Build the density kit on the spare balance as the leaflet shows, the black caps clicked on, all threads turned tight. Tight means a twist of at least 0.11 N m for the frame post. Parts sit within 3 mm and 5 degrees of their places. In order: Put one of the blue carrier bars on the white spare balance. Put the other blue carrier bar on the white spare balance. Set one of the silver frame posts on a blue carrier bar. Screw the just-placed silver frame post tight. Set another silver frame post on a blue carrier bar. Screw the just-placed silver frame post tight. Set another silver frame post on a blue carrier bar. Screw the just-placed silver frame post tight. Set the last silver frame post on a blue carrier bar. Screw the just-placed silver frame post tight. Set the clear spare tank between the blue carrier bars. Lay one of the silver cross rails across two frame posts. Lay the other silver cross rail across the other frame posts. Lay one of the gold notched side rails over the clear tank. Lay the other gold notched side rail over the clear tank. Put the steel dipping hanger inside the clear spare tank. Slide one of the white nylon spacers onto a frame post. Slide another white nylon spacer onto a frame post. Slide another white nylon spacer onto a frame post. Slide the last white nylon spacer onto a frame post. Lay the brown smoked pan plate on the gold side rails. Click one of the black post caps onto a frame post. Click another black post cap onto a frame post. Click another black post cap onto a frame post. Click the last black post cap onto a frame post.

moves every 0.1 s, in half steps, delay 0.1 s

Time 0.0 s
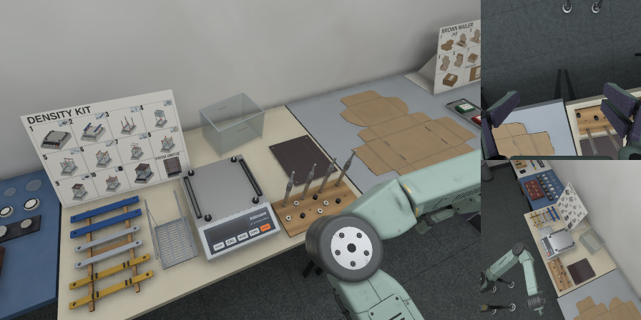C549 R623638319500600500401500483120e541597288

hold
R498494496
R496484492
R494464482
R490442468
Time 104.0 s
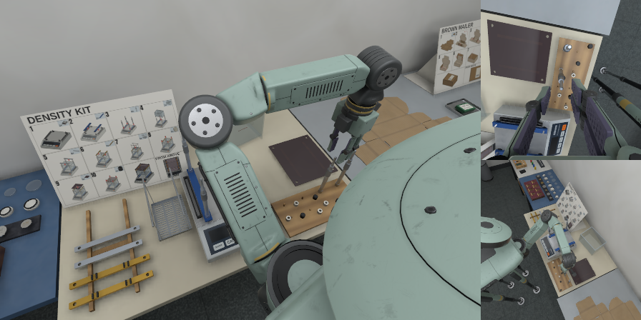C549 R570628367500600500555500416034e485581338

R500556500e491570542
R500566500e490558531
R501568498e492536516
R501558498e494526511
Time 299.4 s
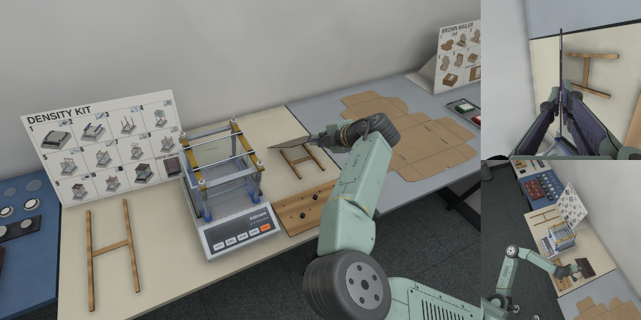C549 R564641395474575561529567431002e540602274

R478460552467500486500
R476464555467500486500
R474470557469498487500
R476476555470498489500
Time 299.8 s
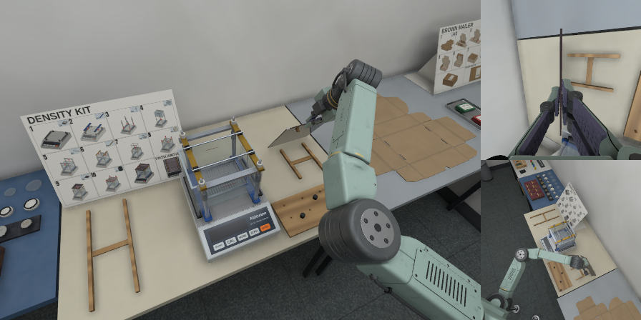C549 R559632406484590539535543417002e549597293

R479482545476500491500
R486490530484500494500
R491496514
R495500503498498499540
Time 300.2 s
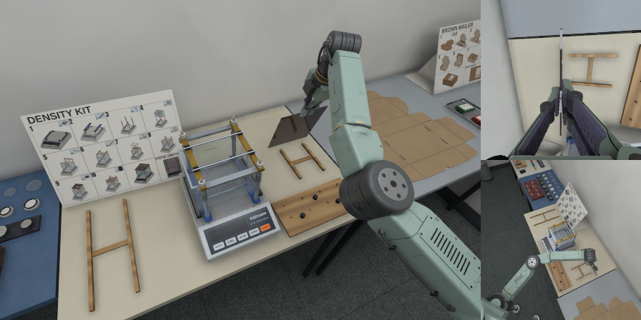C549 R556629415490597524537526411002e564596314

hold
hold
hold
hold
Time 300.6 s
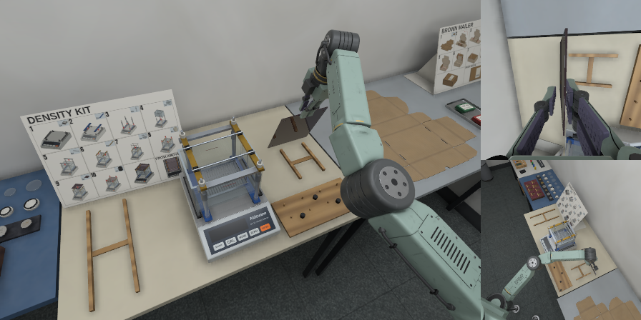C549 R555629415490597524538525411020e564597314

hold
hold
hold
hold
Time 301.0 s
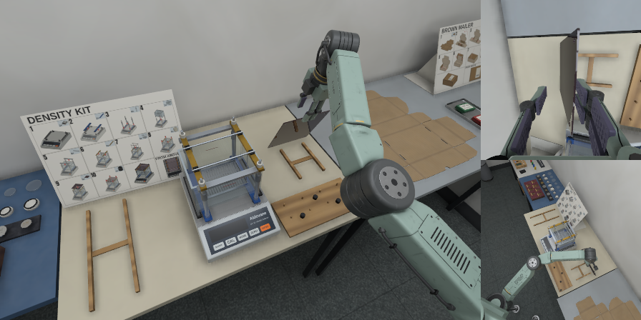C549 R555629415490597524538526411046e564597314

R500510503
R499520504
R496528507
R495526506
R499516504
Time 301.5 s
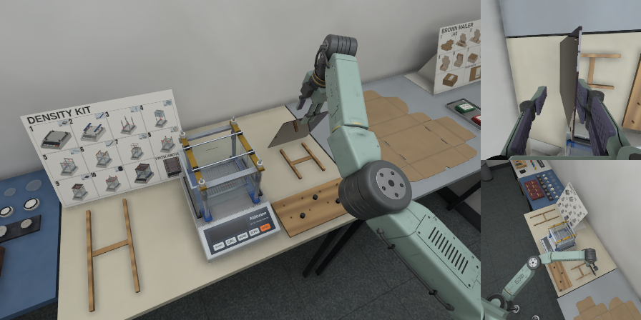C549 R555634416490597524538526411046e563599314

hold
R500500500
hold
R500500500500500500460
R500500500500500500460
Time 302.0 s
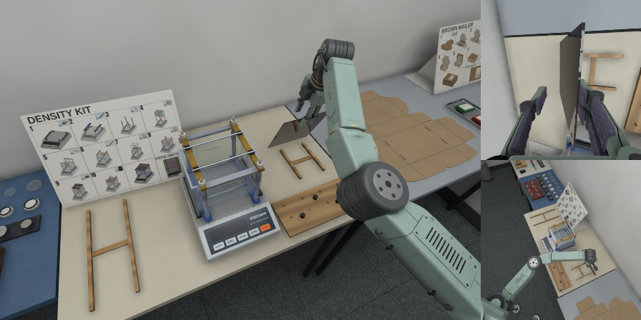C549 R555635416490597524538526411045e563599314

R500500500500500500460
R500500500500500500460
hold
hold
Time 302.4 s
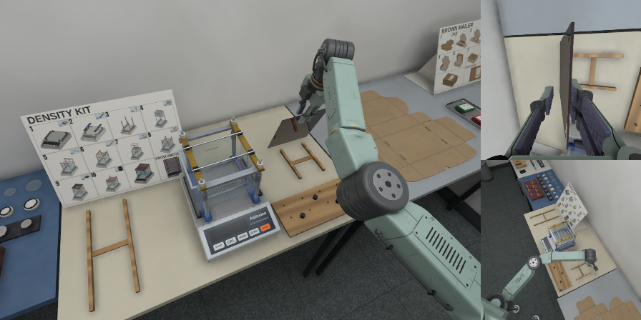C549 R555635416490597524538526411019e563599314

hold
hold
hold
hold
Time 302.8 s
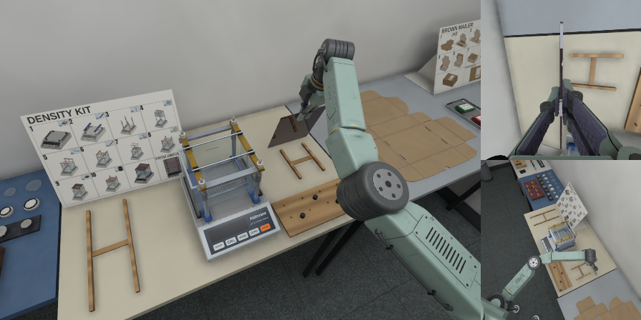C549 R555635416490597524538526411002e563599314

hold
R500488500
R498476499502500501500
R499466492509500505500
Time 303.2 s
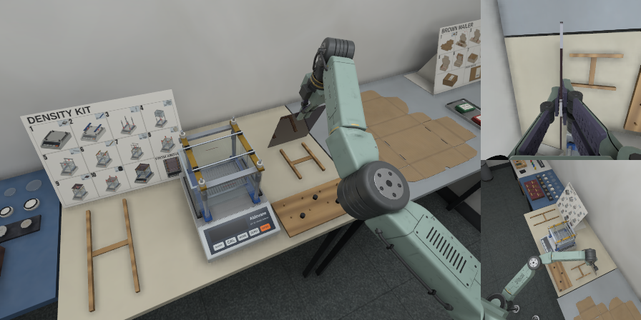C549 R555633416490597524538526411002e563599315

R498464477519500508500
R496466463530500511500e433496411
R495470452539500516500e423512393
R498472446544500518500
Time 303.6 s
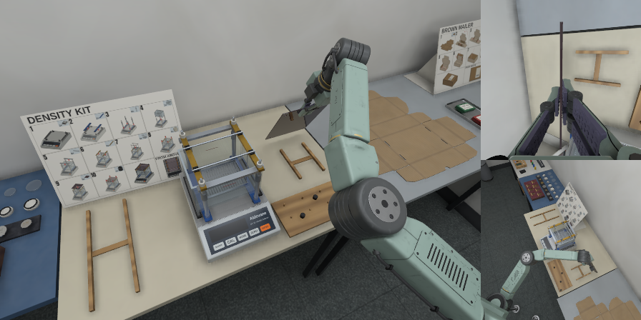C549 R554626409480588544534548419002e551597297

R499474445544500518500
R500476446543500517500
R499476445543500517500
R499476445544502518500
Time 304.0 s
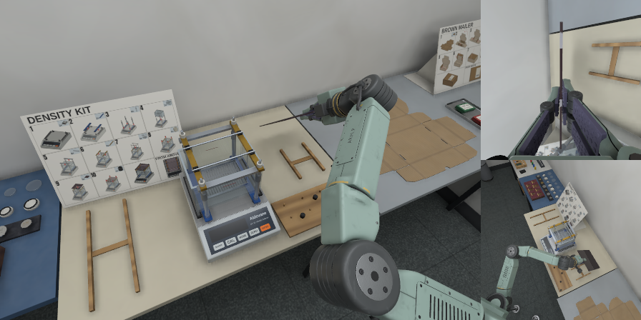C549 R553620397469564570526577441002e541599271

R500474443544502518500
R499474445544500518500
R496474445543498520500
R490474440543500520500
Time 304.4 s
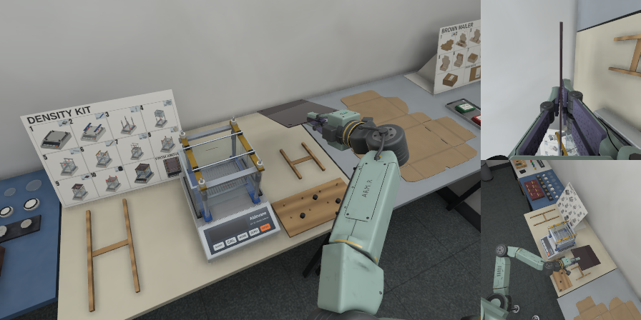C549 R553614384462532587513595471002e537608251

R480474437544500518500
R456476430539500516500
R436482432527500512500
R417490434516500508500
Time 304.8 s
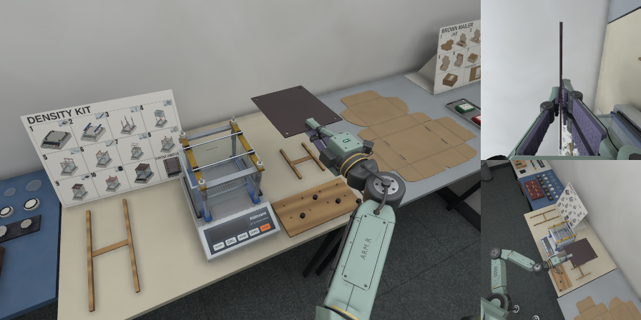C549 R544609369460503592502600498002e537628231

R408498442
R404500447
R404500447500498500500e529512439
R407500447e529502446
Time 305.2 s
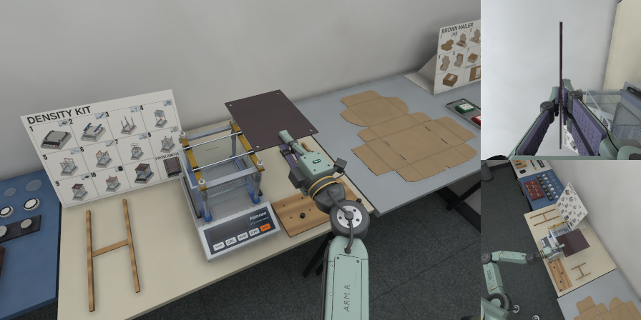C549 R524609357461500592500600500002e544633214

R404498444e530480447
R407498447502498501500
R413500449
R426510458
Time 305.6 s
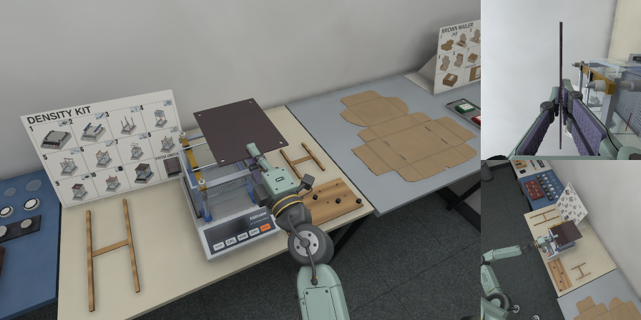C549 R506609347460499592500600501002e549629205

R447516470
R473522486
R489526494
R500516500
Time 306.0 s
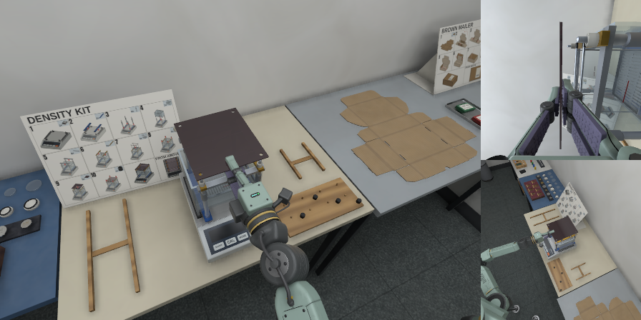C549 R496613341460499591500600501002e552626201

R502506501
hold
hold
hold
R500502500502502501500
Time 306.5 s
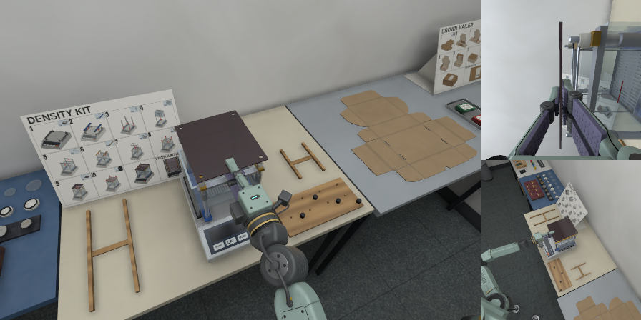C549 R496614341459499591500600500002e552627201

R500506500
R498510499500502500500
R500510500
R500510500
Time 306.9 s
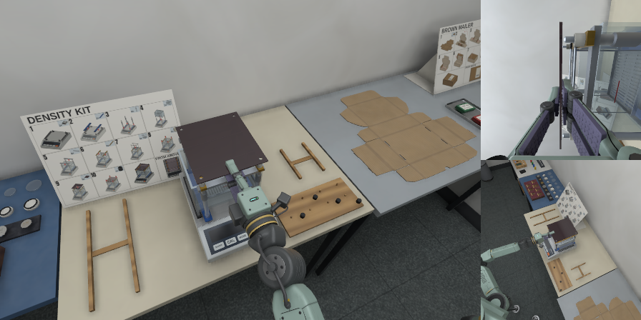C549 R496616341461499592500600500002e552627201

R500510500
R500510500
R500508500
R500508500
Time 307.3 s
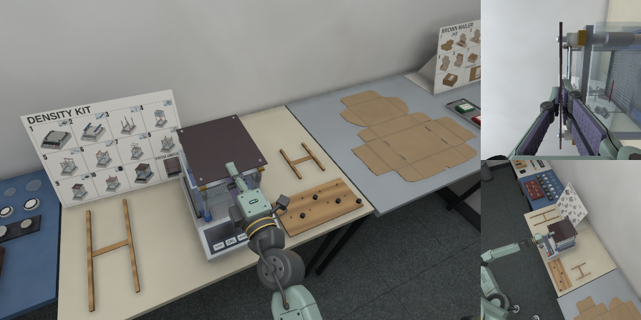C549 R496618341461499592500600500002e552629201

R500506500
hold
hold
R500498500500500500510
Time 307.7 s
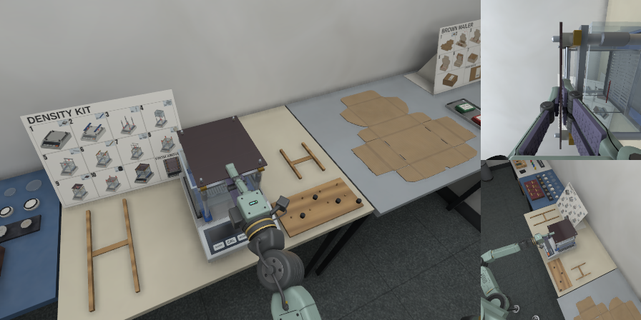C549 R496619341461499592500600500002e552630201

R500498500500500500506
hold
R501500498
R505500488
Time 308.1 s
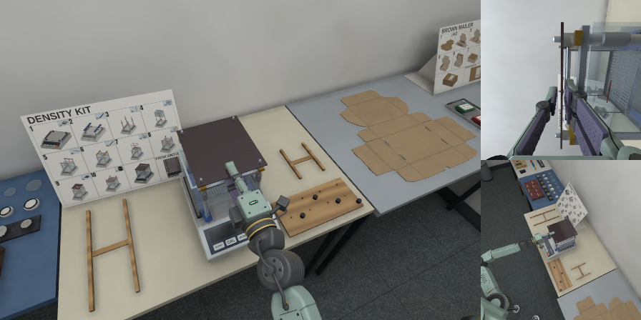C549 R496619341461499592500600500012e552630201

R509500479
R515500466
R518500456498500499500
R517498460491500495500
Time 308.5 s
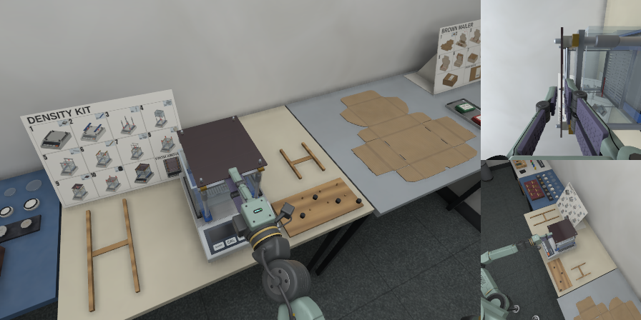C549 R499619336461500592500600500012e555629197

R513496472485500493500
R506496487488500495500
Re507468501
Re500508497
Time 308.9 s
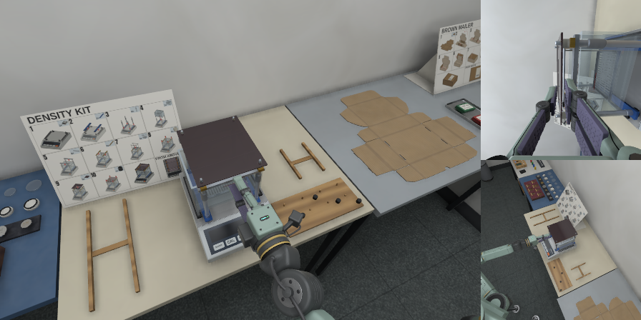C549 R501618330461508592503600493012e562613192

Re496522499
Re496524499
Re493532502
Re493548499
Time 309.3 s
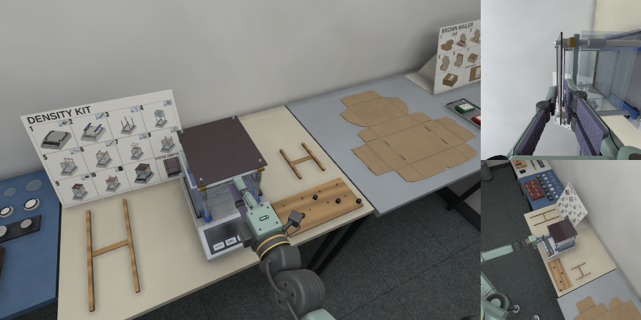C549 R501618330461508592503600493012e561619192

Re492560501
R501500498496500499514
R502496494478500489500e496484505
R505490488457500480500e493444515
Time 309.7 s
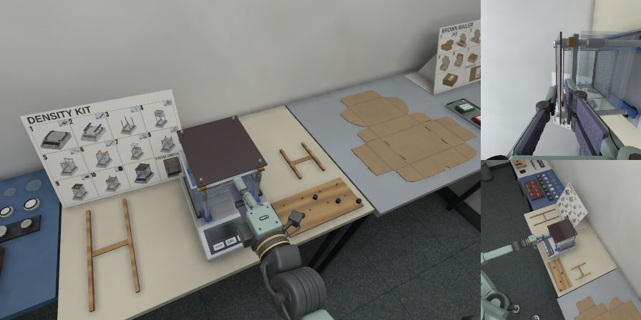C549 R501619330460512591505599489013e560625192

R509486486445502476500e492402529
R509484486439500476500e489386545
R507484488439500473500e485390563
R507484488438500472500e475406581
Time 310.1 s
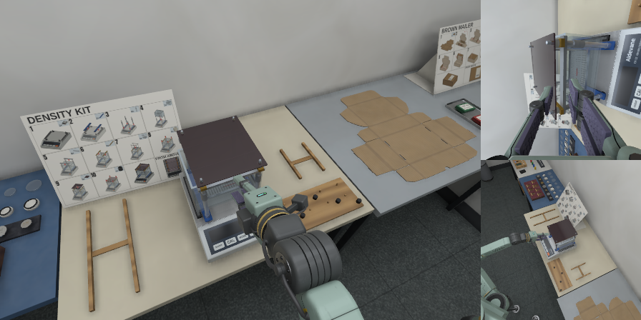C549 R502615327466553578521584451026e558608197

R507482488438500472500e461436598
R506484487438500475500e451462613
R504484485438498475500e453474624
R504486485438498475500e463468633
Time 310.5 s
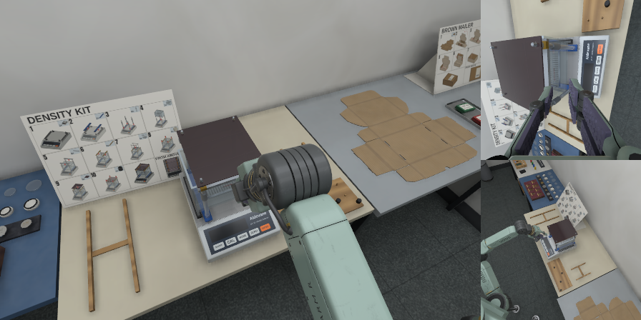C549 R504611324482588544534548419026e551593217

R503488487444498477500e484460621
R502488488450498479500
R502490491465498486500
R499496494478498492500
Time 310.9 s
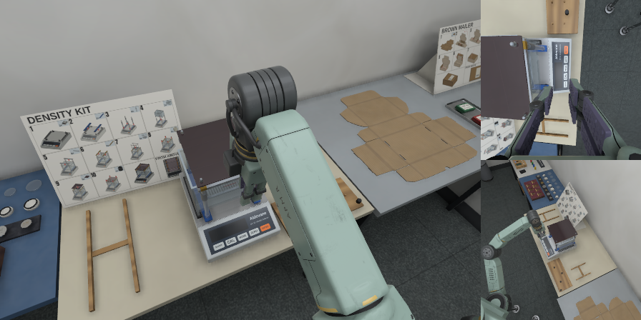C549 R505608321498600507539507408026e546586243

R498500496488498498500
hold
hold
hold
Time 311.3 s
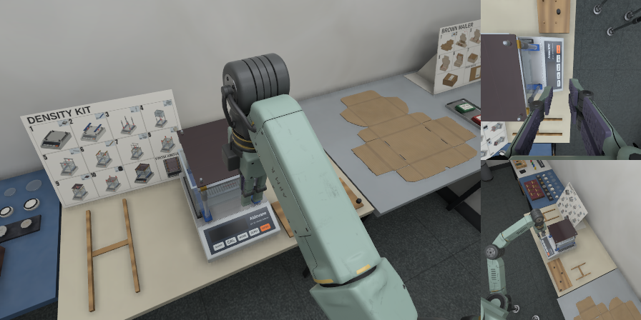C549 R505608321500600500539500408026e547584249

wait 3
B503501499
B513504496
R497502500 B525509492
B538513488
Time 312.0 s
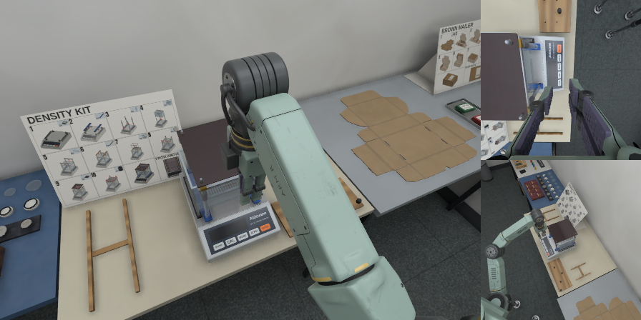C549 R504607322499600500539501408026e545584250

B547515484
B555517482
B557518481
B557519481
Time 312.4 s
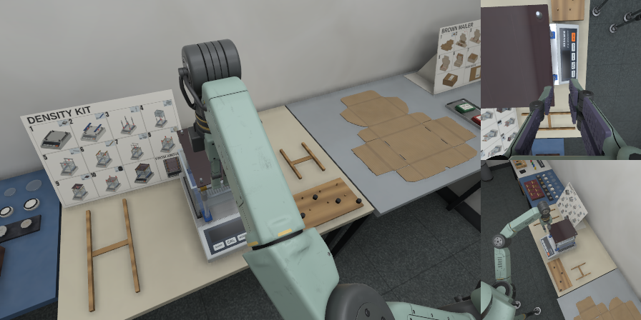C549 R484608334499600500534500406026e519584262

B552517483
B546515485
B536512488
R503498500500500500500 B526509491
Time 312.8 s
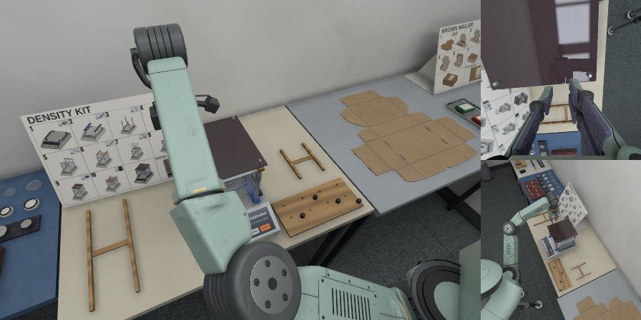C549 R466608348500600500529500404026e499584273

B513504495
hold
hold
hold
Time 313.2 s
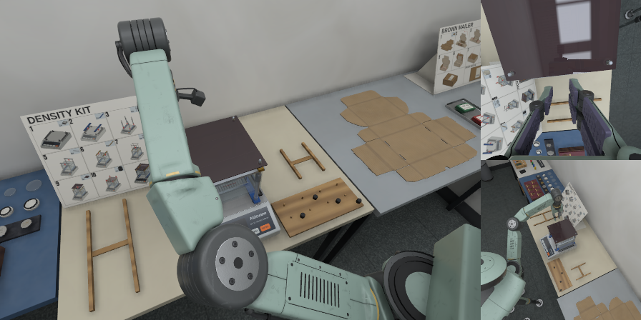C549 R463608351500600500528500404026e496584275

hold
hold
hold
R511500499
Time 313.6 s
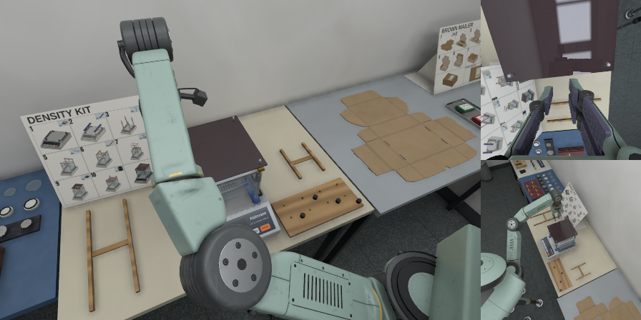C549 R463608351500600500528500404026e496584275

R528500497
R553500495
R576498492
R596498491
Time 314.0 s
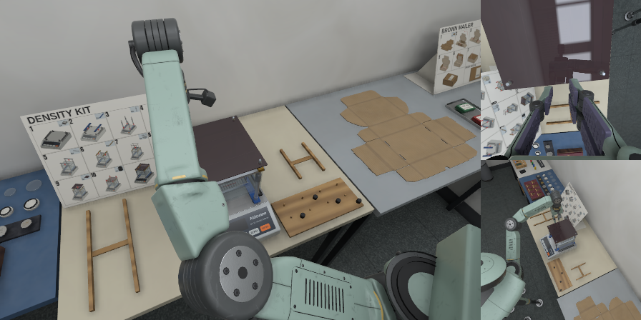C549 R471608350499600500528500404026e496582270

R611500490
R617500490
R617500490e499504486
R617500490e495506496
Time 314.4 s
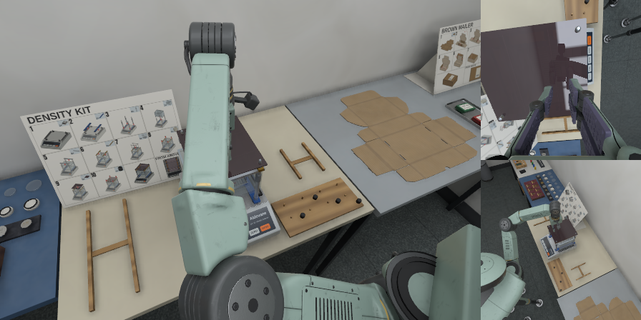C549 R492608348499600500528501404026e498580264

R617502490
R617504490e498502512
R614512490e492510519
R609534491e493508518
